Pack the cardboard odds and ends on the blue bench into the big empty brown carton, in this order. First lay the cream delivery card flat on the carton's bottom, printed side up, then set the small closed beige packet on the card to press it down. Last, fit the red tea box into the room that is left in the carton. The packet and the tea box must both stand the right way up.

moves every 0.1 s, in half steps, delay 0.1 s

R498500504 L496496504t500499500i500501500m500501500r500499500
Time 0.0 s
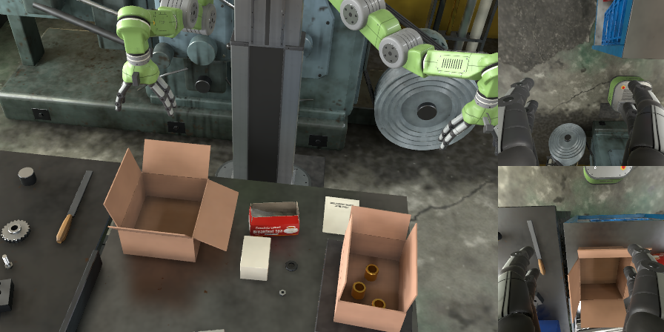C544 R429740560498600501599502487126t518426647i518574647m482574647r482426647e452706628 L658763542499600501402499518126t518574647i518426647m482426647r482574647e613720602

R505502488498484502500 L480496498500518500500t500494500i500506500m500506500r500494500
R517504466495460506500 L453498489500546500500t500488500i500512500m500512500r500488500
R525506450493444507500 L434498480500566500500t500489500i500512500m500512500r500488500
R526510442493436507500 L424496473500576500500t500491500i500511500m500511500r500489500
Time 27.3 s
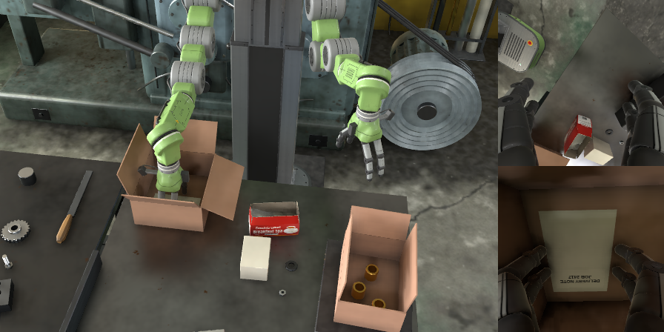C544 R448803522500600498513502599095t518444647i518556647m482555647r482445646e458747603 L581769535500600498538498408126t518572646i518428647m482429647r482572647e570730607

R497428510 L436498458487552485500t500489500i500512500m500512500r500488500
R497404512r500499500 L428496453486558483500t500493500i500512500m500511500r500489500
R495388512r500501500 L426498451486560483500t500495500i500505500m500505500r500494500
R491380511 L427500449486560483500t500496500i500505500m500504500r500495500
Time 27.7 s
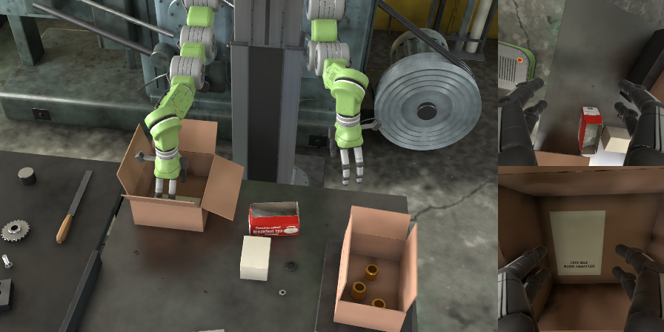C544 R448786523500600497513503599095t518444647i518556647m482556647r482443647e458738603 L568769523509599488498488401099t518558646i518443647m482443647r482557646e561732603

R475386508502504500500 L428504451486560483500t500502501i500507501m500508501r500492501
R455394508502508500500t500497500i500503500m500503500r500497500 L430506453484560482500t500488502i500527499m500528499r500472499
R428416519502514498500t500491500i500509500m500509500r500492500 L430508453483560484500t500499500i500500499m500500499r500501500
R408440535500518500500t500486500i500514500m500514500r500487500 L428508451485560485500t500499499i500493499m500493499r500507499
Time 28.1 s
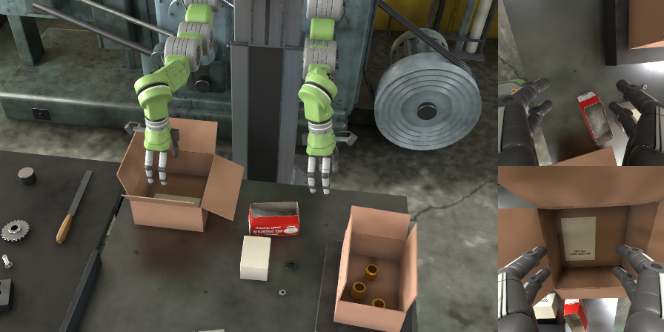C544 R440763524500600497517503598098t518443647i518557647m482557647r482443647e452720602 L552770511513595473453482414077t518552648i518458647m482459647r482541647e553735600

R401468551500520500500t500486500i500515500m500515500r500485500 L428506451485560485500r500514500
R404488561502520500500 L432506451483560484500i500494500
R407498569502522500500t500496500 L438508454483560484500
R411502574502522500500 L442508456483560484500
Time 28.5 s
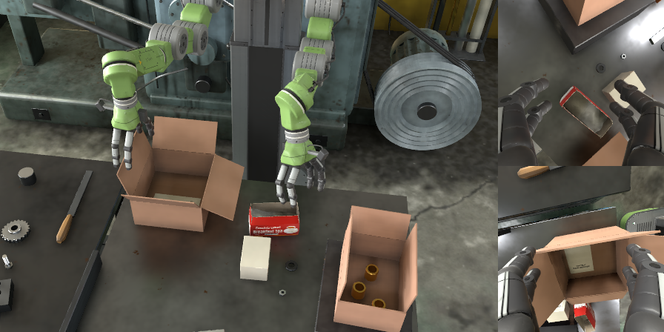C544 R421757533500600497530503595126t518428647i518573647m482573647r482427646e445719608 L538771500510592461422483440092t518554647i518446647m482447646r482553647e548736598

R416504576502522500500 L440510458483562484500
R421502575502522500500 L440512456483560484500
R429500568502520500500 L438520454485560485500
R438498556502516500500 L438530456485556485500
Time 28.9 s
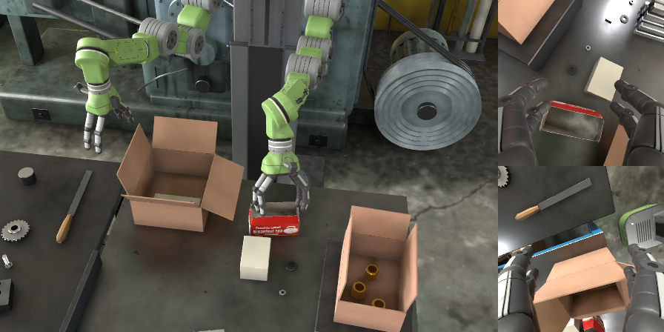C544 R399757551499600497548503588126t518426647i518574647m482574647r482426647e435721621 L521774488499585448401492488093t518554647i518446647m482447646r482554647e542736595

R454496544502512500500 L453544463489542489500
R469496531502508500500 L470554473492526495500
R486496517 L483548484
L490536495
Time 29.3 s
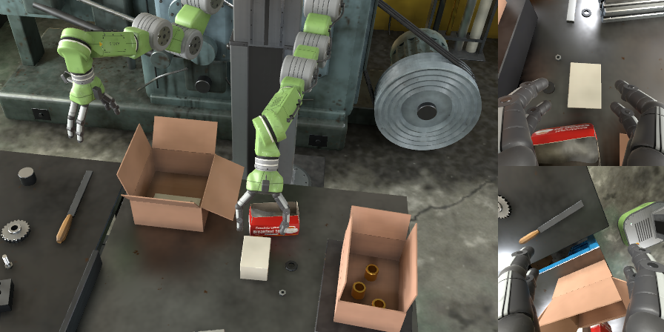C544 R389757559500600498555502584126t518426647i518574647m482574647r482426647e431721624 L511783480491583445401500515093t518554647i518446647m482447646r482554647e540737591

R504496504 L498518502
hold
L504498502
hold
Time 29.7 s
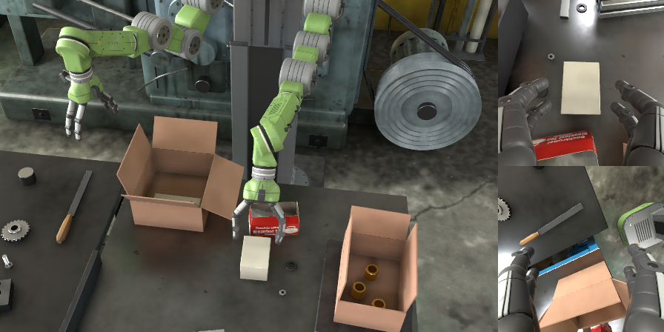C544 R389757560499600498555502584126t518426647i518574647m482574647r482426647e431720624 L509787479491582444401499515093t518554647i518446647m482447646r482554647e540738591

hold
hold
hold
Re497512492 L505498507e500494496
R506498501 L509498507
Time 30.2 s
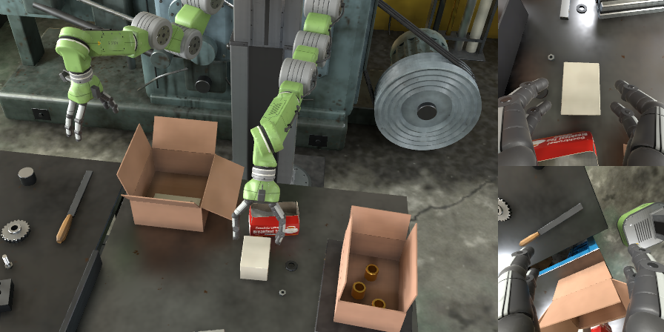C544 R389757560499600498555502584126t518426647i518574647m482574647r482426647e431720624 L509787479491582444401499515093t518554647i518446647m482447646r482554647e540737591

R506498501
hold
hold
L498528502500502500500
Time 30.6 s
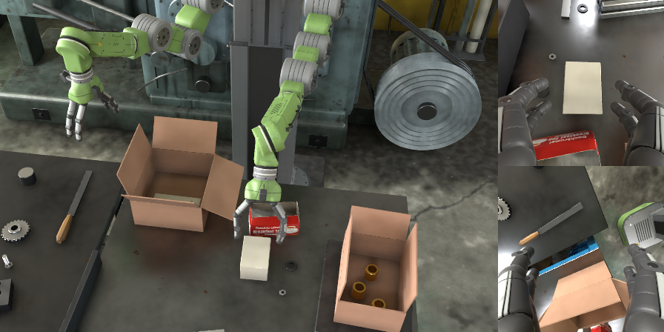C544 R389757559499600498555502584126t518426647i518574647m482574647r482426647e431722624 L510787479490582444401499515093t518554647i518446647m482447646r482554647e540738591

L494554501t500496500i500502500m500504500r500498500
L494556501500502500500t500490500i500508500m500509500r500492500
L498544502t500487500i500512500m500513500r500489500
L502536504i500512500m500513500r500489500
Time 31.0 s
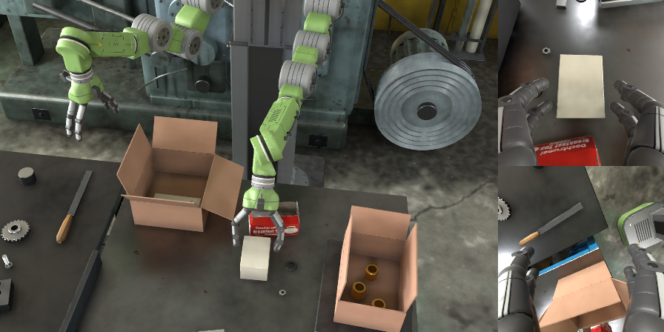C544 R389757559499600498555502584126t518426647i518574647m482574647r482426647e431722624 L509797479490583444401499516082t518548647i518450647m482452646r482549647e539740590

L503530506498500500500i500512500m500505500r500489500
L503514506t500497500i500505500m500499500r500495500
Lt500507500i500501500m500502500r500499500
Lt500501500i500509499m500511499r500491499
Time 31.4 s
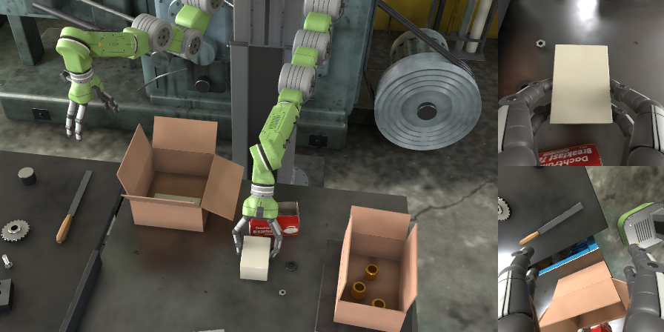C544 R389757559499600498555502584126t518426647i518574647m482574647r482426647e431722624 L509802479490582444401500516068t518542647i518458647m482457646r482541647e539742590

Lt500495500i500518498m500519498r500483498
Lt500488499i500523496m500523497r500478496
L501500506
L501496506
